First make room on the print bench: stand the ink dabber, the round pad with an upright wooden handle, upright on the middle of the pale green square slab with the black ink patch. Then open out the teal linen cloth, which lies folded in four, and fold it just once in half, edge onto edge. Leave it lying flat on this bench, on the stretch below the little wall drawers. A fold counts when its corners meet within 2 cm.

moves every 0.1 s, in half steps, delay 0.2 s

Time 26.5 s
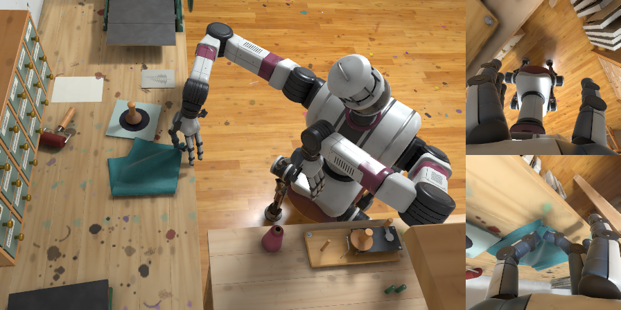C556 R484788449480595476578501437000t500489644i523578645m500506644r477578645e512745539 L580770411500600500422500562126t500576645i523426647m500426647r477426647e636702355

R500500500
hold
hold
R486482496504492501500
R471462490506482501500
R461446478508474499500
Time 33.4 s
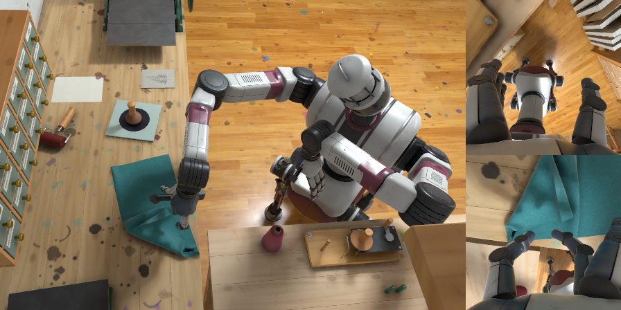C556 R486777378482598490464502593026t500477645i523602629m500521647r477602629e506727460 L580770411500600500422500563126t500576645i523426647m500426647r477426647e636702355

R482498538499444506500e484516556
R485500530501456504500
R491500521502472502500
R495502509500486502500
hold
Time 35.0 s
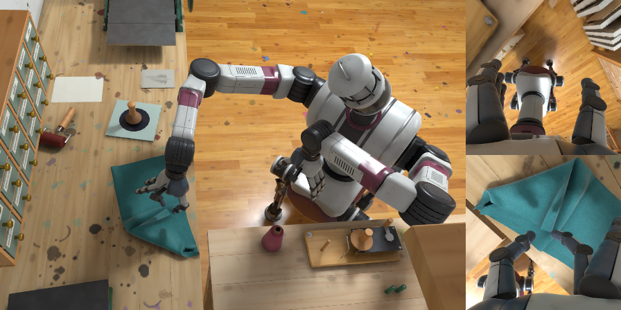C556 R480779387487597479414500552025t500478645i523602629m500520647r477602629e500733477 L580770411500600500422500562126t500576645i523426647m500426647r477426647e636702355

R493520493500474498500
R495520495500482500500
R494522497500490500500
R496526499
R500526498
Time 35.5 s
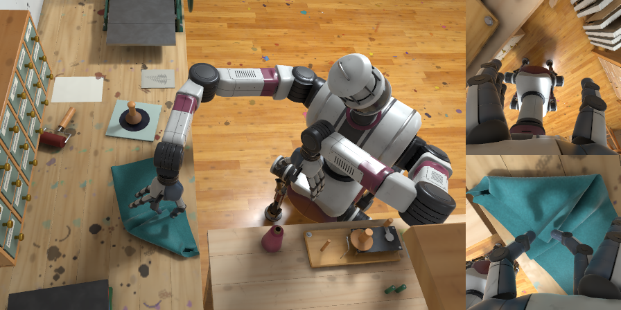C556 R477785384495597475403502526024t500478645i523602629m500520647r477602629e500736476 L580770411500600500422500562126t500576645i523426647m500426647r477426647e636702355

R500518500
R500506500
hold
hold
R500500500
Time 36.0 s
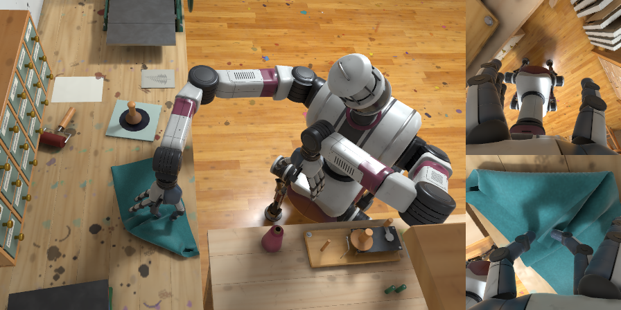C556 R476790384496597475403502524024t500478645i523602629m500520647r477602629e499738475 L580770411500600500422500562126t500576645i523426647m500426647r477426647e636702355

R500502500
hold
hold
hold
R500502500
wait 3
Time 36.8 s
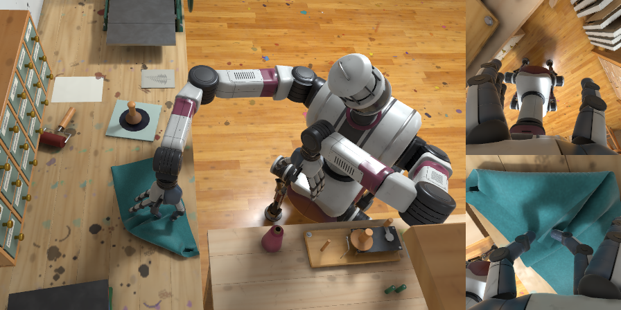C556 R477791384495597475403502524024t500478645i523602629m500520647r477602629e499738475 L580770411500600500422500563126t500576645i523426647m500426647r477426647e636702355

R500502500
hold
hold
hold
R500502500
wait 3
R500502500
hold
R500504500
hold
R500502500
hold
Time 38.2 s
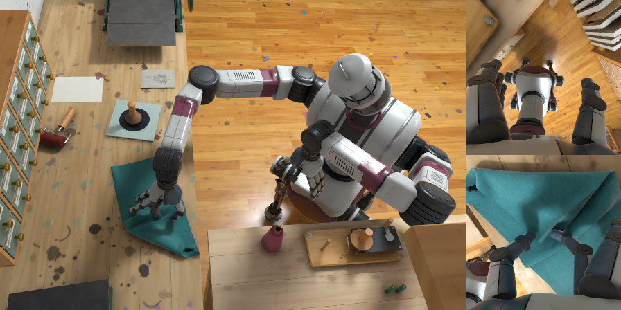C556 R477791384495597475403502524024t500478645i523602629m500520647r477602629e499739476 L580770411500600500422500562126t500576645i523426647m500426647r477426647e636702355

Rt500504500m500496500
Rt500505500m500495500
hold
Rt500505500m500495500
Rt500504499i500499500m500493498r500500501
Rt500512495i500497503m500481492r500496503
Rt500519491i500494505m500472485r500494505
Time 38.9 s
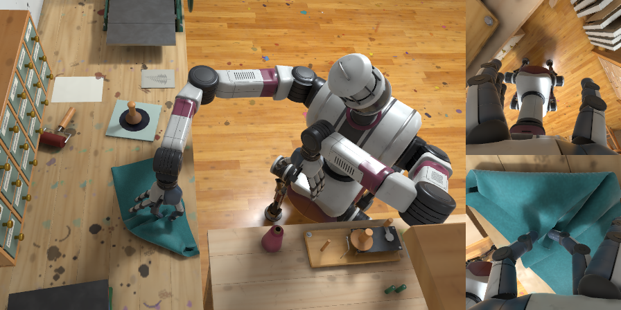C556 R477791384495597475403502524014t500483645i523602629m500515647r477602629e499739476 L580770411500600500422500563126t500576645i523426647m500426647r477426647e636702355

Rt500519491i500494505m500475486r500491507
Rt500515494i500492506m500482491r500494504
Rt500513494i500494504m500484492r500497502
R500498500t500511496i500497502m500486494
Rt500509497m500489496r500501499
